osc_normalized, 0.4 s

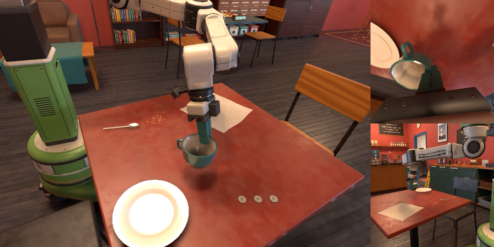R 432 -657 852, 7 -25 -96, 74 66 -12, 6. Camera 197 -1070 1249, 31 75 -59, 93 -36 3

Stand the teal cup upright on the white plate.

[-0.607, -0.289, 0.030, 0.000, 0.000, 0.000, 0.99]
